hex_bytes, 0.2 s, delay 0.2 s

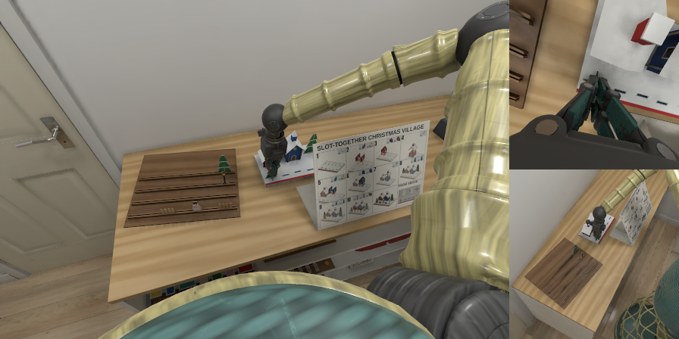R 65 668 595, 0 100 0, 96 0 27, 2. Base. Head -24 49. Camera 740, 0 75 66, 100 0 0

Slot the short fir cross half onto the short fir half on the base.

7FF7FE8008047E9804D87800800800800800
